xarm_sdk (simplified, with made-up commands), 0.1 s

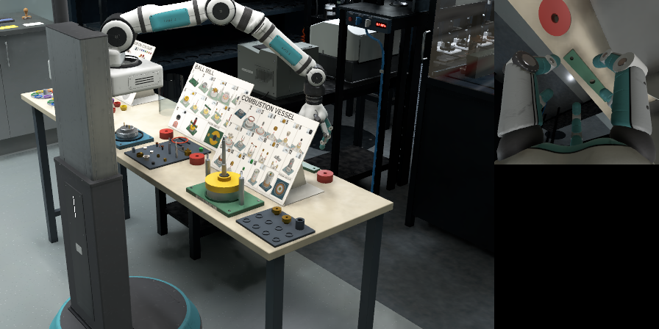R 610 -396 964, -1 0 -100, 0 100 0, 89, tips 0 -53 147, 50 -16 146, 31 42 147, -31 42 147, -50 -16 147. Base. Camera -1011 -2031 1855, 58 72 -40, 78 -63 1
arm.set_servo_cartesian([610.3, -396.1, 963.8, 179.8, -0.4, -179.8])
arm.set_gripper_position(479)
arm.move_thumb(0.0, -52.8, 146.8)
arm.move_index(49.7, -15.9, 146.4)
arm.move_middle(30.7, 42.4, 146.6)
arm.move_ring(-30.9, 42.4, 146.6)
arm.move_little(-50.4, -16.1, 146.6)
base.move(0.0, 0.0, 0.0)

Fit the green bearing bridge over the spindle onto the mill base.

arm.set_servo_cartesian([612.3, -397.7, 914.5, 180.1, -0.1, -176.3])
arm.set_gripper_position(481)
arm.move_thumb(0.0, -52.6, 146.8)
arm.move_index(49.7, -15.8, 146.5)
arm.move_middle(30.8, 42.8, 146.6)
arm.move_ring(-31.0, 42.7, 146.6)
arm.move_little(-50.9, -16.9, 146.6)
